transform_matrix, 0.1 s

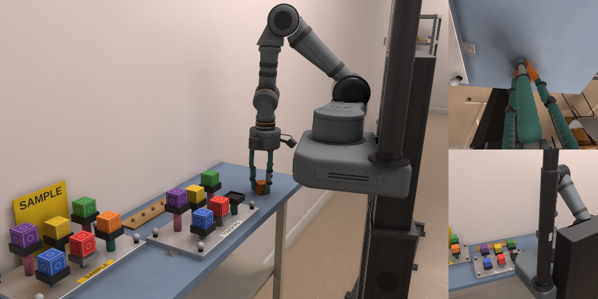R 284 -130 27, 0 0 -100, 63 -78 0, 47. Base. Camera 46 1133 543, 27 -92 -29, -96 -28 0
matrix: 0.776 0.631 0.002 0.284 0.631 -0.776 0.002 -0.130 0.003 0.000 -1.000 0.027; gripper: 0.047
base: 0.000 0.000 0.000

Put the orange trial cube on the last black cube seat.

matrix: 0.753 0.658 -0.005 0.285 0.658 -0.753 0.006 -0.127 0.000 -0.008 -1.000 0.049; gripper: 0.044
